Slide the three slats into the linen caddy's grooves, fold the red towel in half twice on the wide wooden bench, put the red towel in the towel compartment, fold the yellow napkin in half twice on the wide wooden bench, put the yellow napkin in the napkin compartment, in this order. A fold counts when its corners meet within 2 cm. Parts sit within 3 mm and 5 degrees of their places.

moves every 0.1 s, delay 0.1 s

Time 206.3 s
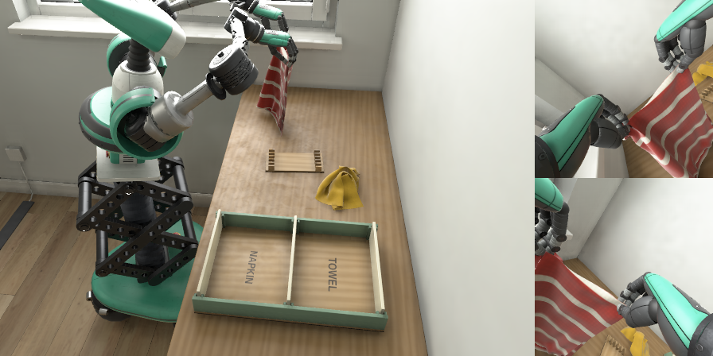C541 R516667591534594505593466516000t517545622i521559626m504557626r488551622l472553609e481629498 L510667634533594492408534521000t516453621i520443626m504448624r487450621l473448610e398659672

R499497499 L499497500
R500499500
hold
hold
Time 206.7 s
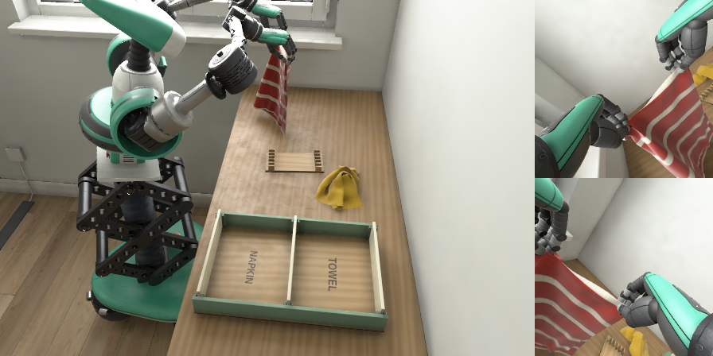C541 R516667591534594505593466516000t517545622i521559626m504557626r488551622l472553609e481628498 L510667634533594492408534521000t516453621i520443626m504448624r487450621l473448610e398659672

hold
hold
hold
hold
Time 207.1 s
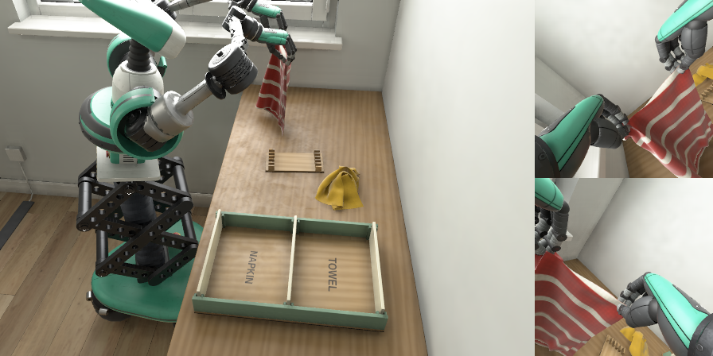C541 R516667591534594505593466516000t517545622i521559626m504557626r488551622l472553609e481628498 L510667634533594492408534521000t516453621i520443626m504448624r487450621l473448610e398659672

hold
hold
hold
hold
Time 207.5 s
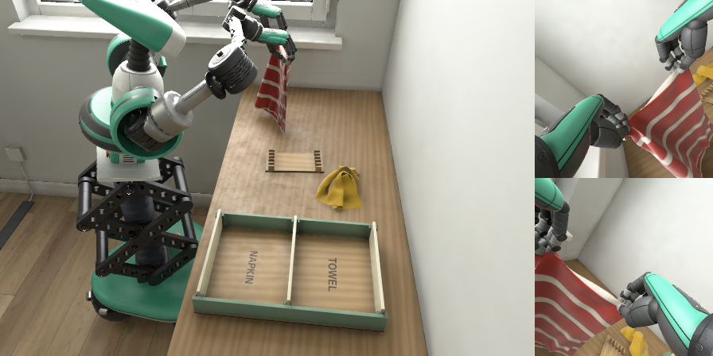C541 R516667591534594505593466516000t517545622i521559626m504557626r488551622l472553609e481628498 L510667634533594492408534521000t516453621i520443626m504448624r487450621l473448610e398659672

hold
hold
hold
hold
